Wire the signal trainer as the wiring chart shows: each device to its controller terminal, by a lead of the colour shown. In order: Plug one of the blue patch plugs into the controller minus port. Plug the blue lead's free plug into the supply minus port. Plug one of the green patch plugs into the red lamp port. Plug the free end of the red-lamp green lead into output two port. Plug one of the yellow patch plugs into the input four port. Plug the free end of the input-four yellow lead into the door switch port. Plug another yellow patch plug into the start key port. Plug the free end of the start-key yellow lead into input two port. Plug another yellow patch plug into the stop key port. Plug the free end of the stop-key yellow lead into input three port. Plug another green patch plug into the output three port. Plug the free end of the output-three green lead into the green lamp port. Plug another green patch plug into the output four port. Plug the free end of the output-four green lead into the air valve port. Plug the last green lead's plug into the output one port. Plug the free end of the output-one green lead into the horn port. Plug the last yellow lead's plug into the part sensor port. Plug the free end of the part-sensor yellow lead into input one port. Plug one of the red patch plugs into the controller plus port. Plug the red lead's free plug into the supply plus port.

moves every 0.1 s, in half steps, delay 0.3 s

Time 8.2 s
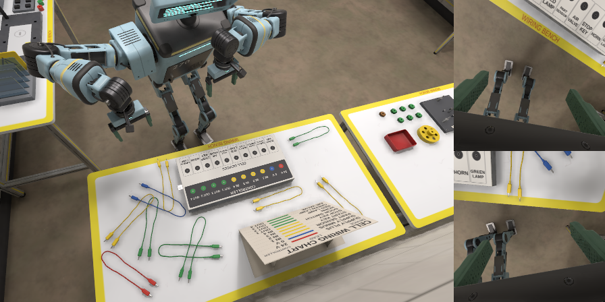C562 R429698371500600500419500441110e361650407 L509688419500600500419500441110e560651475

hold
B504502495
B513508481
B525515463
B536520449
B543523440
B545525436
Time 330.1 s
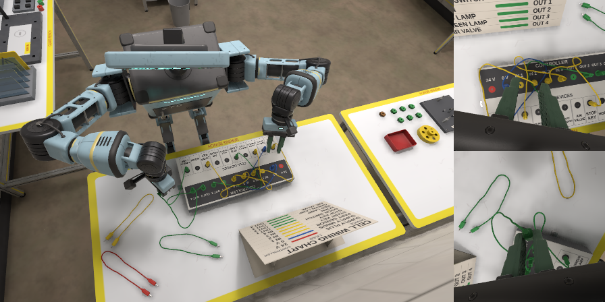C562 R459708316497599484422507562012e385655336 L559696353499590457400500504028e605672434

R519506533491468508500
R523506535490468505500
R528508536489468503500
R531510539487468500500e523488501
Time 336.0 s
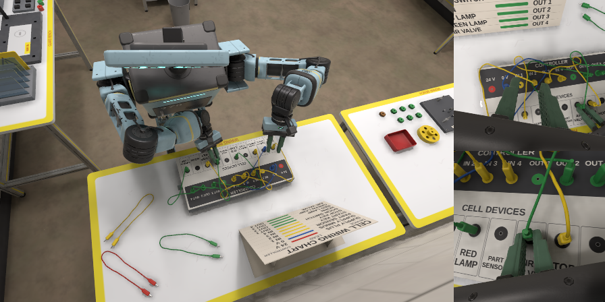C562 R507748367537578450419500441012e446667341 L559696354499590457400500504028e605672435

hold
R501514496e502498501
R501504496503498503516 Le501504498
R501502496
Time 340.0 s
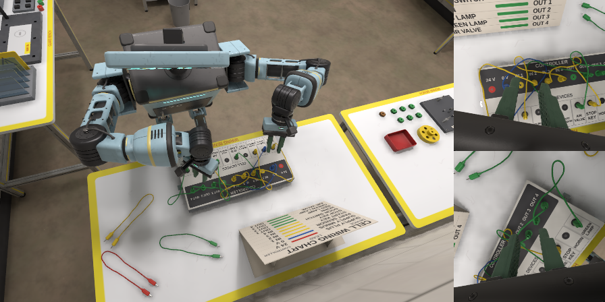C562 R491709328499599489417505556028e415658333 L559696353499590457400500504028e605673434

hold
hold
hold
R501502484504512495500
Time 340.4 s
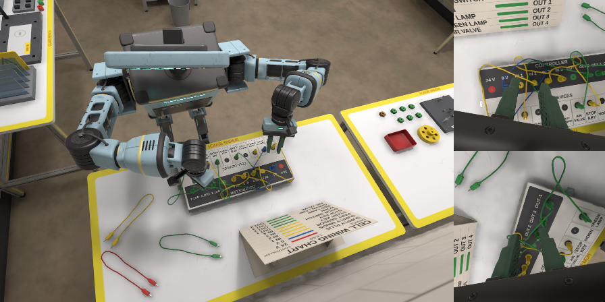C562 R491709323503600495424506565028e412660332 L559696353499590457400500504028e605673434

R500504468508522488500
R500506462511526487500
R500506462511524487500
R500508462511524487500
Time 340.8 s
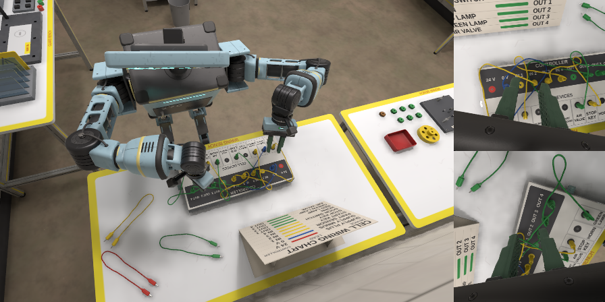C562 R491709321505600496428506570028e412661331 L559696354499590457400500504028e605673434

R500508462509526486500
R499508464509526486500e480512496
R498506461509526484500
R500506462509524484500
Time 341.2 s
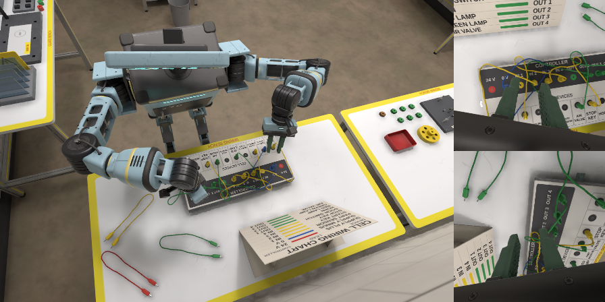C562 R491711312517599503446507584028e407666330 L559696353499590457400500504028e605673434

R501510463511524485500
R504510461509524484500
R504514461507524483500
R505516459507524483500
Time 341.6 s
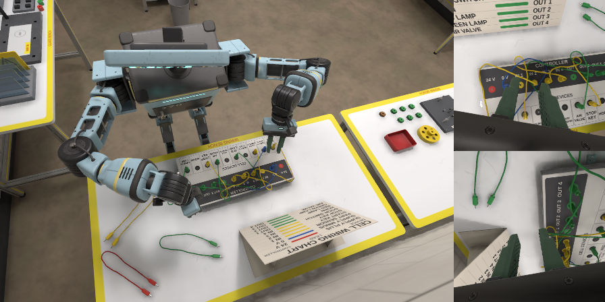C562 R491712305527596505461506592028e404668329 L559697353499590457400500503028e605672434

R507520458508524482500
R511526459506522481500
R511530459505522478500
R513536458503520478500
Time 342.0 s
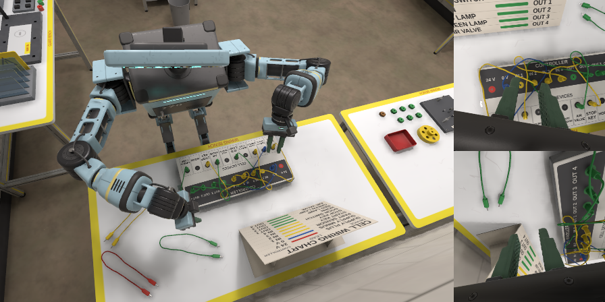C562 R491715296540591505479503598028e402673328 L559696354499590457400500504028e605672434

R518540457502520475500
R522544459500518475500
R522548459498518474500
R520550458498518474500
